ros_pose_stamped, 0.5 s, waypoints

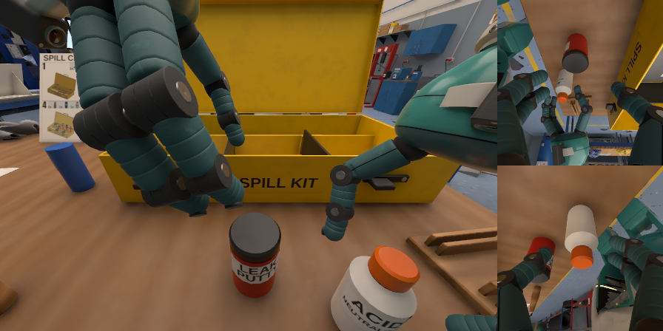R 269 -106 936, -18 32 -93, -87 -50 0, 69, tips 0 -44 145, 12 43 147, -12 43 147. L 319 19 1009, -3 -37 -93, 100 -9 0, 77, tips 0 48 145, 12 -46 146, -12 -46 146. Base. Head 0 30. Camera 199 0 1066, 87 0 -50, 0 -100 0
right_pose: {position: {x: 0.2694, y: -0.1062, z: 0.9362}, orientation: {x: -0.851, y: 0.490, z: 0.163, w: 0.094}}
right_gripper: {position: 0.0692}
right_thumb: {thumb_x: 0.0000, thumb_y: -0.0436, thumb_z: 0.1454}
right_index: {index_x: 0.0115, index_y: 0.0428, index_z: 0.1466}
right_middle: {middle_x: -0.0115, middle_y: 0.0427, middle_z: 0.1466}
left_pose: {position: {x: 0.3188, y: 0.0190, z: 1.0089}, orientation: {x: 0.725, y: 0.663, z: -0.138, w: 0.126}}
left_gripper: {position: 0.0771}
left_thumb: {thumb_x: 0.0000, thumb_y: 0.0478, thumb_z: 0.1455}
left_index: {index_x: 0.0115, index_y: -0.0465, index_z: 0.1462}
left_middle: {middle_x: -0.0115, middle_y: -0.0464, middle_z: 0.1465}
base: {forward: 0.0000, left: 0.0000, turn_left: 0.000}
head: {pan: 0.000, tilt: 0.523}

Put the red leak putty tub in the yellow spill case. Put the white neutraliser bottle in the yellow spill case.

right_pose: {position: {x: 0.2687, y: -0.1065, z: 0.9210}, orientation: {x: -0.851, y: 0.491, z: 0.162, w: 0.095}}
right_gripper: {position: 0.0695}
right_thumb: {thumb_x: 0.0000, thumb_y: -0.0439, thumb_z: 0.1454}
right_index: {index_x: 0.0115, index_y: 0.0429, index_z: 0.1465}
right_middle: {middle_x: -0.0115, middle_y: 0.0428, middle_z: 0.1465}
left_pose: {position: {x: 0.3077, y: 0.0049, z: 0.9589}, orientation: {x: 0.736, y: 0.649, z: -0.143, w: 0.126}}
left_gripper: {position: 0.0772}
left_thumb: {thumb_x: 0.0000, thumb_y: 0.0479, thumb_z: 0.1455}
left_index: {index_x: 0.0115, index_y: -0.0459, index_z: 0.1463}
left_middle: {middle_x: -0.0115, middle_y: -0.0460, middle_z: 0.1465}
